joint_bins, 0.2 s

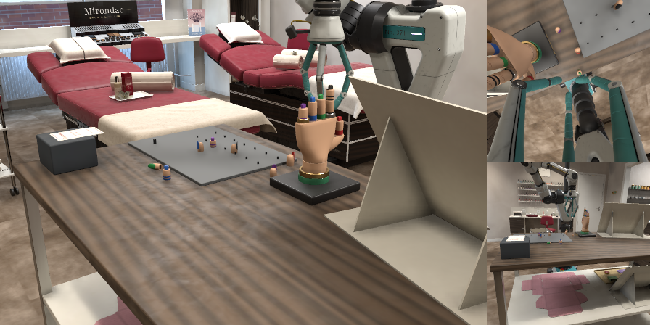R joints 144 32 -118 128 -56 69 47, 315 -45 1010, 1 1 -100, -84 -54 -1, 33, tips 0 -23 199, 20 12 199, -20 12 200. Torso joints 280. Base. Camera 1196 757 1285, -59 -74 -33, -78 63 -2

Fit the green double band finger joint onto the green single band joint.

123 130 119 140 115 118 144 49 128 128 128 128 128 128 128 128 128 128 128 128 128
